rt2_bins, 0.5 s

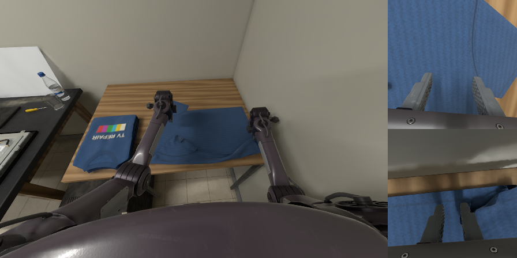R 514 -405 32, -1 -25 -97, -100 0 1, 22. L 670 87 91, 31 0 -95, 95 -8 30, 55. Base. Head -5 54. Camera 129 -8 691, 58 -5 -81, -9 -100 0

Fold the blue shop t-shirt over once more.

0 128 128 128 128 128 128 204 95 112 128 138 150 87 135 128 128 128 128 128
